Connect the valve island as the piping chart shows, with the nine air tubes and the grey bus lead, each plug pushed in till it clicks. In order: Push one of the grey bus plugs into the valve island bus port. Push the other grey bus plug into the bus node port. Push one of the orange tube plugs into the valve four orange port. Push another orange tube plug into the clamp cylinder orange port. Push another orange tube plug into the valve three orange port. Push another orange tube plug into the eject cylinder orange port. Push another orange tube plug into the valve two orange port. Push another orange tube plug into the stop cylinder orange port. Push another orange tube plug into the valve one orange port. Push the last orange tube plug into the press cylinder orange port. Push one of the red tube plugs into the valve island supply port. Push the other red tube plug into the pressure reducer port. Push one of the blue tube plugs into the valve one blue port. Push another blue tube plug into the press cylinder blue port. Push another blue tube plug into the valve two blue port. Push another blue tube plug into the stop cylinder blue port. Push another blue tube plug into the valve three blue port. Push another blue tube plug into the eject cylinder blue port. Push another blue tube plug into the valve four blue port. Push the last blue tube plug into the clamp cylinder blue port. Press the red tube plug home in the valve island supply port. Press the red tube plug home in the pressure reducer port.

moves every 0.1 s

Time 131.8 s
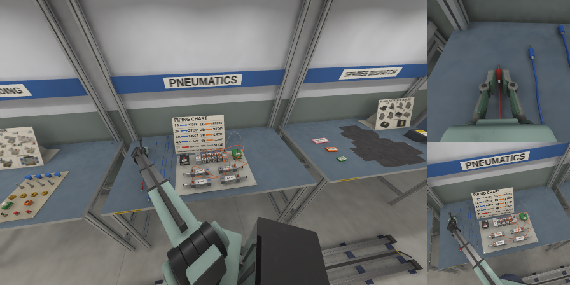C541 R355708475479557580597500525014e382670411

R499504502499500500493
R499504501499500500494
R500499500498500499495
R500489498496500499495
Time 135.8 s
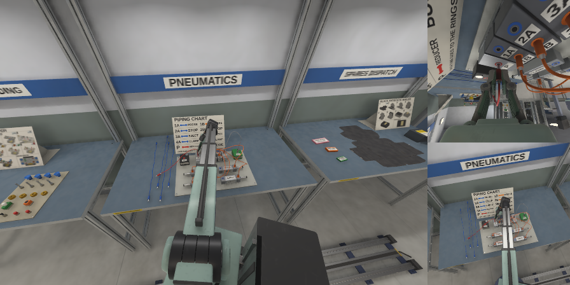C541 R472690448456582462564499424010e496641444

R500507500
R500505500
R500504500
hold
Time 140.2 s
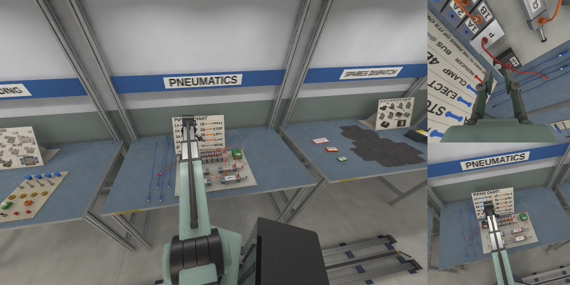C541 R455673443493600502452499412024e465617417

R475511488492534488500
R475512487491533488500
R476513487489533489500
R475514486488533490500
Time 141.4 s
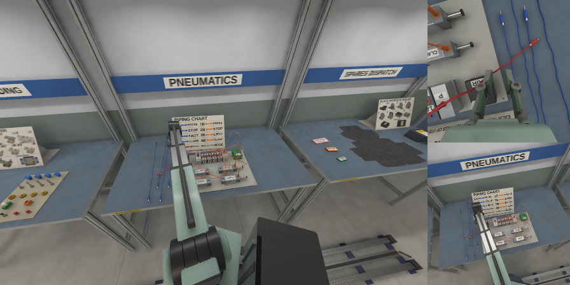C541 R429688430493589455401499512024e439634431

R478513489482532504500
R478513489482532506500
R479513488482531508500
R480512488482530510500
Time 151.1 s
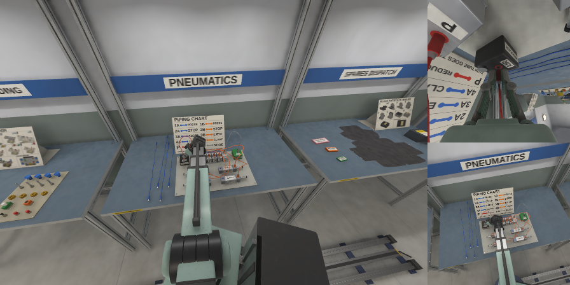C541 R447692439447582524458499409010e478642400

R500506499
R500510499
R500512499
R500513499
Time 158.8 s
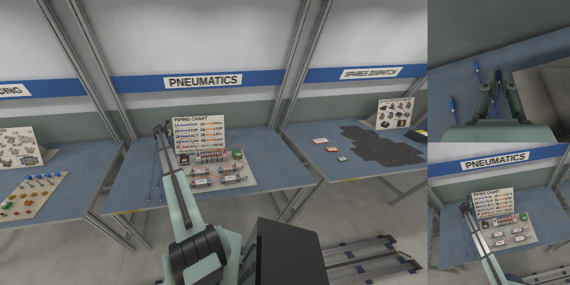C541 R405691503511573568599500484010e410649443

R504465430484509502500
R509467428485509503500
R514469427485510504500
R520470429485510504500
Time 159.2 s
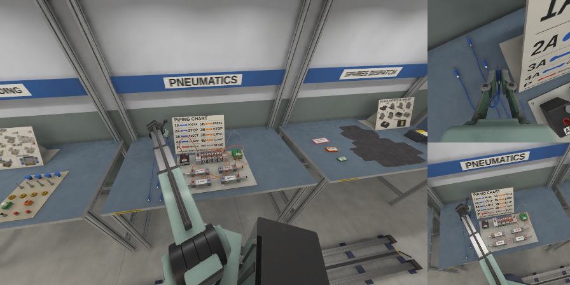C541 R408679478514584553597500474010e411633428

R524471431484510504500
R529474432484510505500
R533478432484510505500
R537480433484511506500
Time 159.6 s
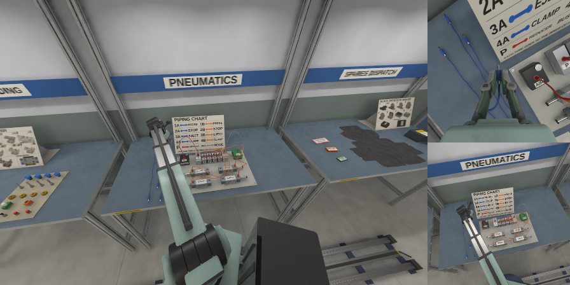C541 R418671455514593535593500463010e420620414

R540481435484511506500
R546484439484511507500
R551487444483512508500
R560491454482512510500
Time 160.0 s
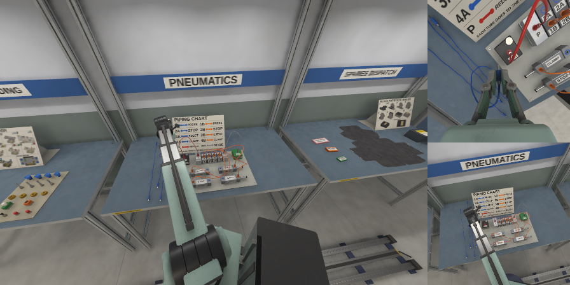C541 R431666436510598518588500453010e436613402

R566493464481512511500
R571495478480512512500
R573497491480513513500
R573501508480513514500
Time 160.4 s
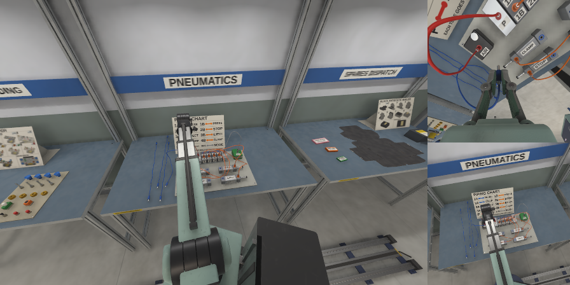C541 R457664426494600492579500439010e462610404

R571505521480512515500
R562511537480511516500
R551516549481511517500
R535525558483510517500
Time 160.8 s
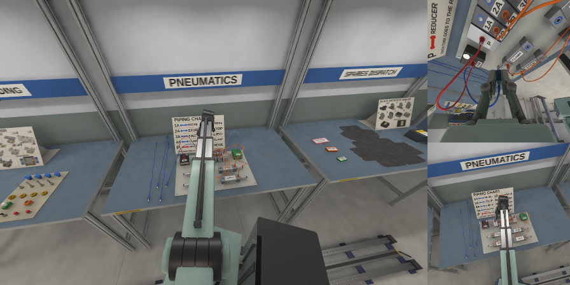C541 R478668439472592471570499429010e490615426

R522533560485509515500
R510541549489506512500
R504543535493504508500
R501538517497503505500
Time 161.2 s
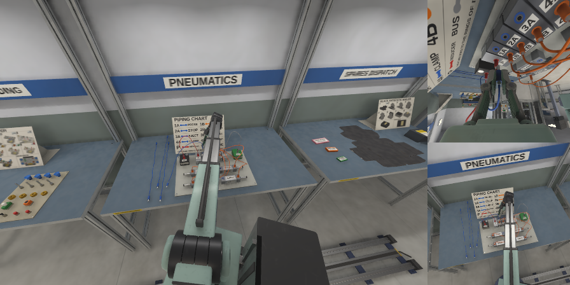C541 R482681455458582462565499424010e503631450

R500528507
R500517501500501500500
hold
hold
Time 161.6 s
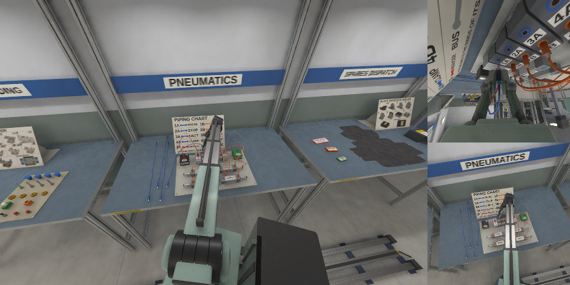C541 R482687456457582463564499423010e504638452

hold
hold
R500505500
R501509500
R501512500
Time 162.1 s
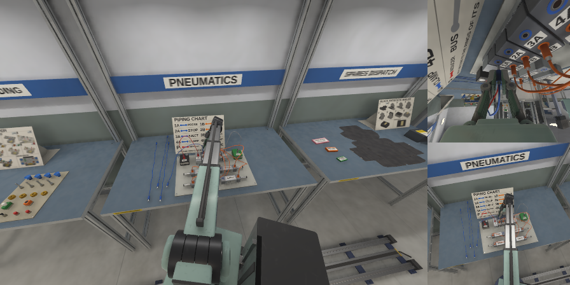C541 R482689456457582462564499424010e504640452

R501510501
R500509501
R500507501
R500506500
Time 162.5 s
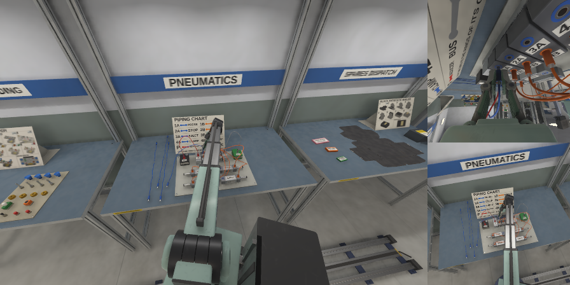C541 R482692456457582462564499424010e505642452

hold
hold
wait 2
R501505500
R501508500
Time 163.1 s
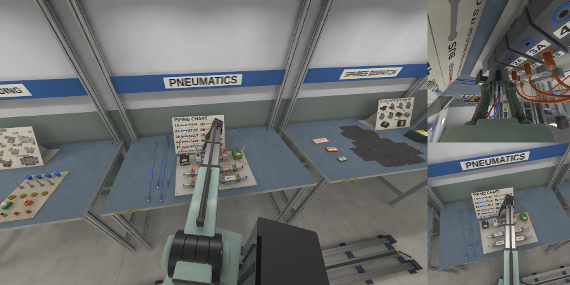C541 R482692456457582462564499424010e505643452

R501511500
R501512500
hold
hold
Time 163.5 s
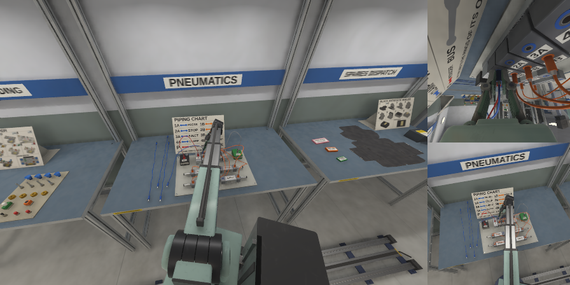C541 R482694456456581462564500423010e505645453

R501503500
R501499501
R501498501
hold
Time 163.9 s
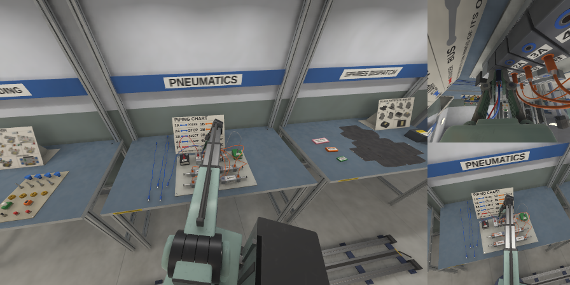C541 R482694456457582462564499424010e505644452

hold
R501498500500500500514
hold
hold
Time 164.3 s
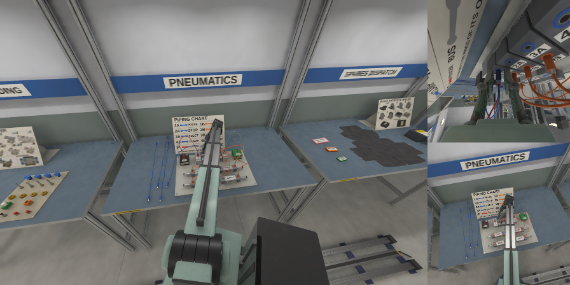C541 R482693456457582462564499424025e505644452

hold
R503496502
R507487506
R513475512
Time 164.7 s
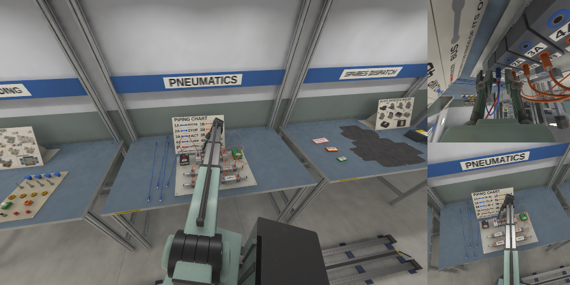C541 R483691457457582462564499424024e505643453

R518463517501500500500
R517454516504500496500
R510448509508500490500
R500450501511500486500
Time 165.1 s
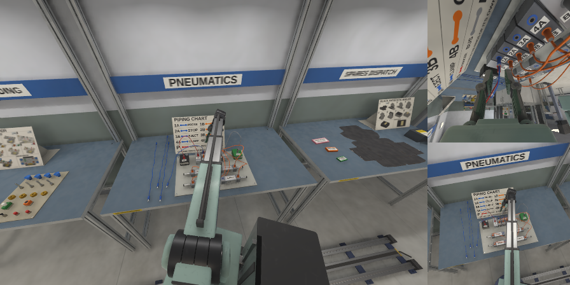C541 R488675462462587467564499423024e508629456

R493459495512500486500
R493473493509500489500
hold
hold
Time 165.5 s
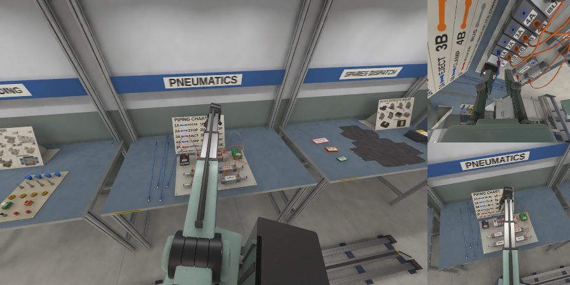C541 R486666460473593476564499423024e500615448

hold
hold
hold
B497499503
B491496512
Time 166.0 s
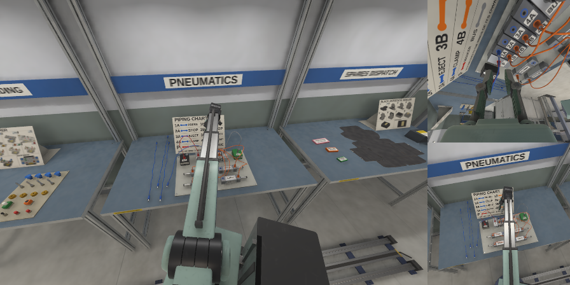C541 R487666460473593476564499423024e501615448

B482492526
B472488539
B463485551
B455483561
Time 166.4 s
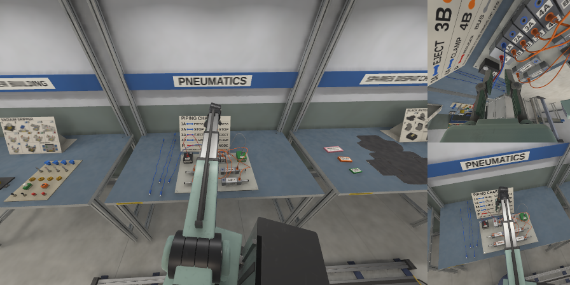C541 R487666460473593476564499423024e502615448

B448483569
B443485574
B441488576
B440491576
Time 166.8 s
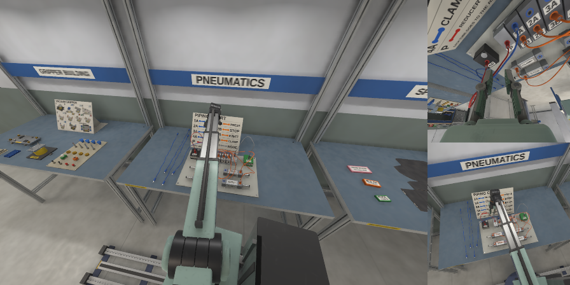C541 R486666460473593476564499423024e502615449

B442494574
B446497569
B452500561
B460503552
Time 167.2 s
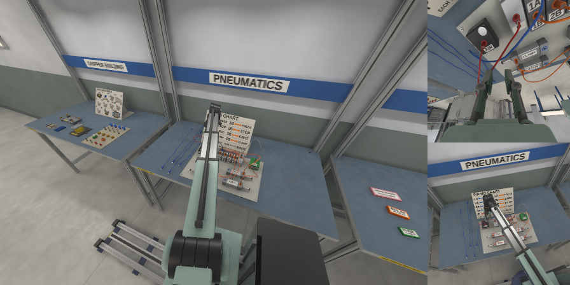C541 R486666460473593476564499423024e501615449

B470504540
B480503527
B491501513
hold
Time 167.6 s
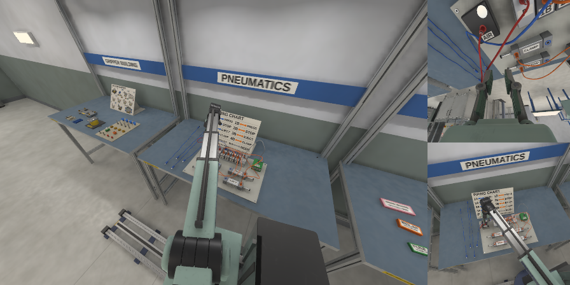C541 R486666460473593476564499423024e500615448

hold
hold
hold
hold
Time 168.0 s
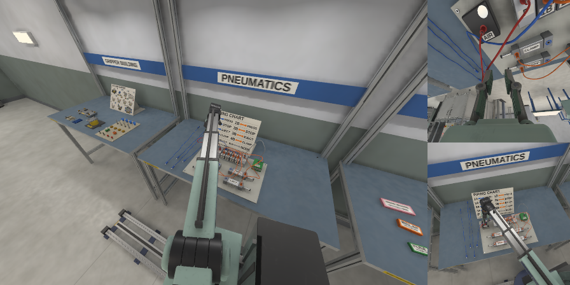C541 R486666460473593476564499423024e500615448

hold
R497501499501506498500
R494502498502512497500
R490504497504520494500
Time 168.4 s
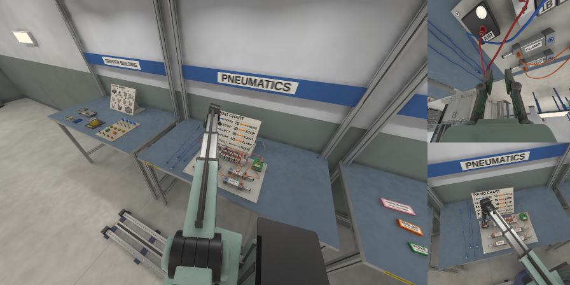C541 R485667460473594479558498418024e499615447

R487506497505526492500
R484508497505532490500
R482509496504534490500
R483510496503535489500
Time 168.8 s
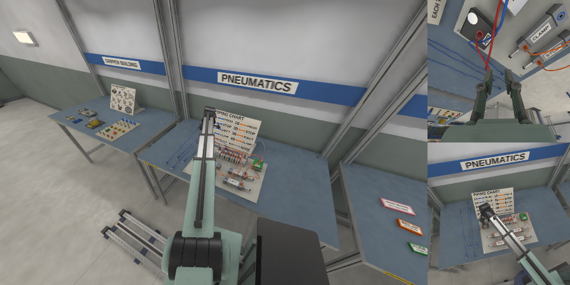C541 R481669459478597492529498404024e492615438

R483511497502536489500
R483511498501536488500
R484512498499536488500
R484512498498536488500
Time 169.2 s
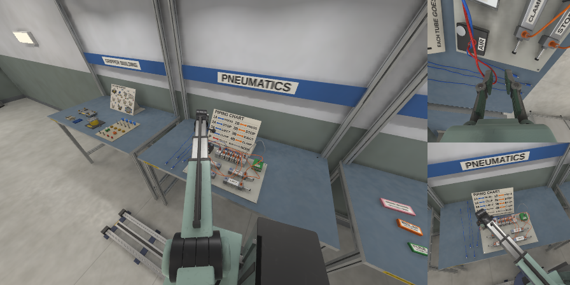C541 R474673458492600500481498402024e481617432

R484512498497536489500
R483512498496536489500
R483512498495535490500
R483512499493535491500
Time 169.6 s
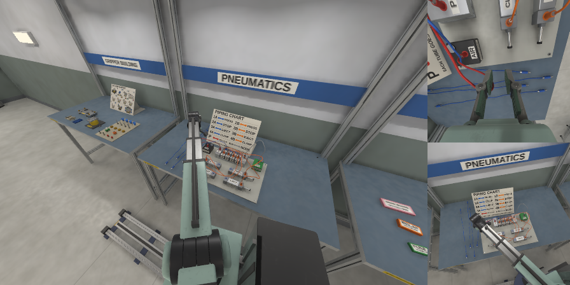C541 R469677457504600496442499419024e470621434

R484512499492536492500
R484512499491536492500
R484513499491536493500
R484512498490536494500
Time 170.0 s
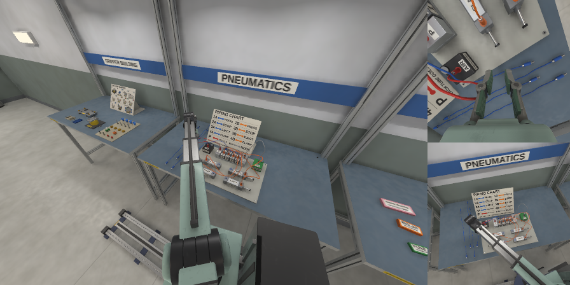C541 R463682456509598482413499451024e462625441

R485512498489536495500
R485511498488535496500
R485511498488535497500
R484511498488535499500
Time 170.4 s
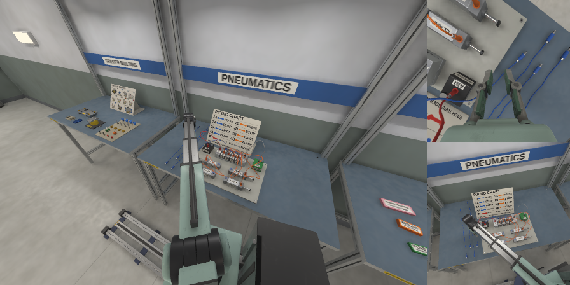C541 R458686455502594466400499491024e460631449

R484511498487536500500
R485511498486535502500
R486511499486534503500
R488509499486532505500
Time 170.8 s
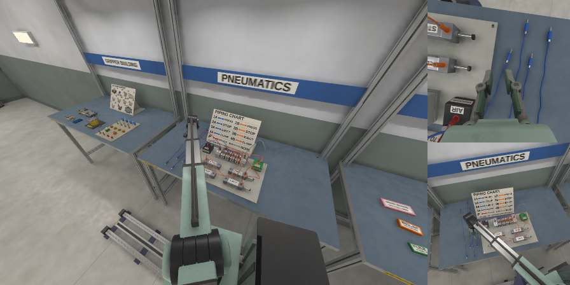C541 R453689455487589455404499528024e464637456

R489508500487528505500
R492506499490522505500
R495504500493516504500
R497502499496509503500
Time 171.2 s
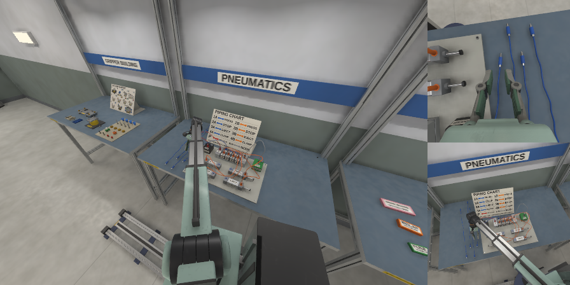C541 R450691455467581451417500555024e470643458

hold
hold
hold
R495514493495502503500
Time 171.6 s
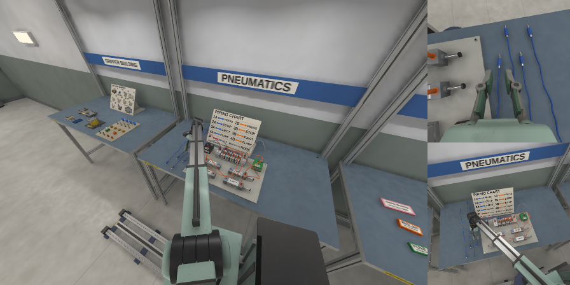C541 R449691454465580450418500557024e471644458

R490527486491504507500
R486538481487505509500
R487539480487505510500
R489533484490504508500
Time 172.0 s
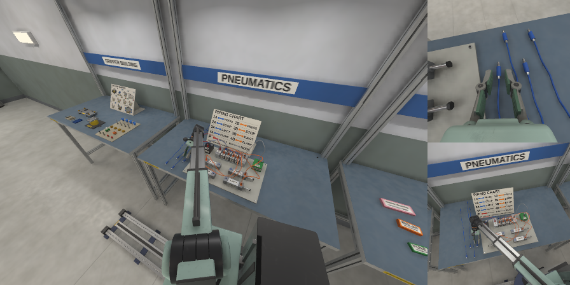C541 R445704448455568442421500561024e472658458

R492526488494502505500
R495515494497501502500
hold
hold
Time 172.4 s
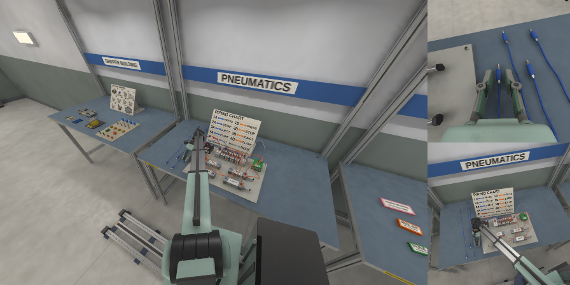C541 R443708446452564440422500562024e472666457

hold
hold
hold
R499504499500500500490
R499504499500500500490
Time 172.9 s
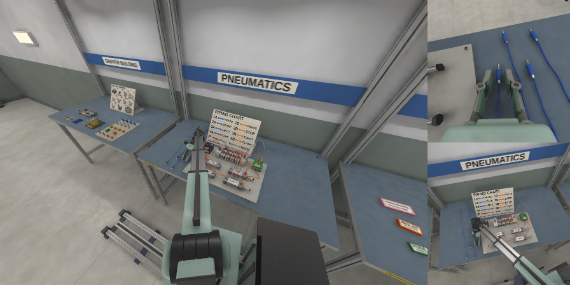C541 R443708446452564440422500562024e473666457

R499504499500500500490
hold
R499504499501500499492
R499504499501500499493
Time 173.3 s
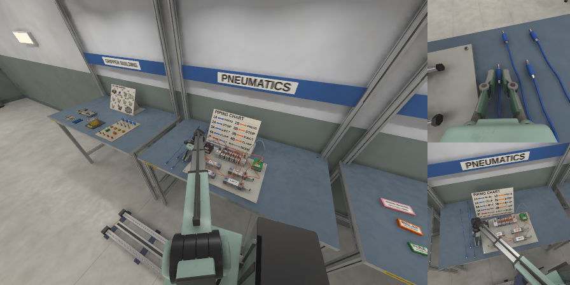C541 R443708446451564440422500563014e473667457

R499504499500500499493
R499504499500500500494
R499501499501500499494
R500491500503500498495
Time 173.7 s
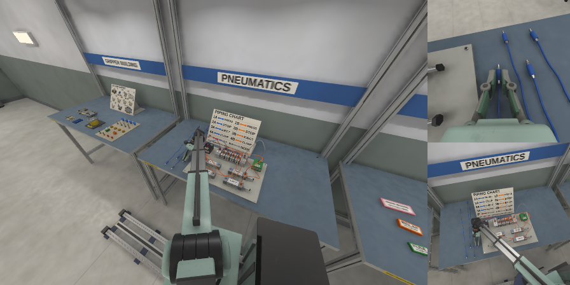C541 R443708446452564440422499563010e473666457

R503477501506500495500
R512459500511500491500
R522447496516502487500
R534442489520504484500
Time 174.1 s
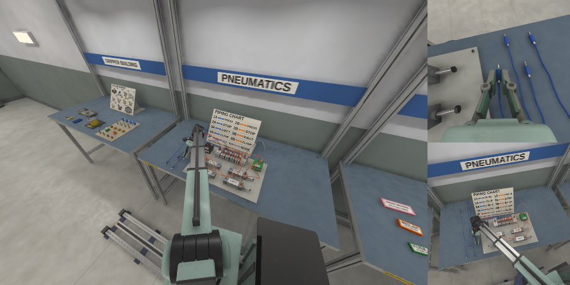C541 R447697446458574448422500563010e473651451

R543442484522506482500
R551445480522507480500
R555449477522507479500
R558454474522508478500
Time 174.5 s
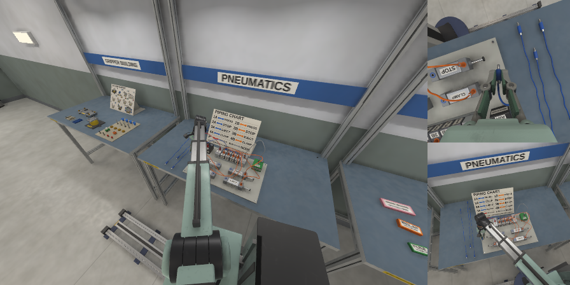C541 R463678440473593473427499569010e479625431

R561459472522508477500
R566468472522509476500
R571476471521509475500
R574486471521509474500
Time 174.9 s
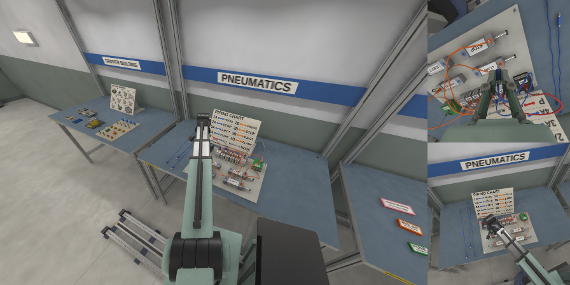C541 R485665430499600500435499576010e486611406

R575494470521509473500
R574505471521509472500
R572516472520509472500
R566531475518509473500
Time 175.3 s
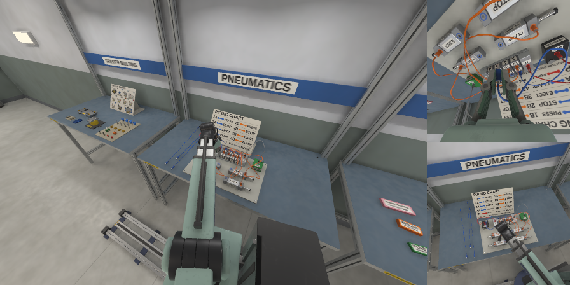C541 R511666420531593522443499582010e492615383

R556544478515508476500
R540552484511506481500
R525552490507503488500
R512543495503501494500
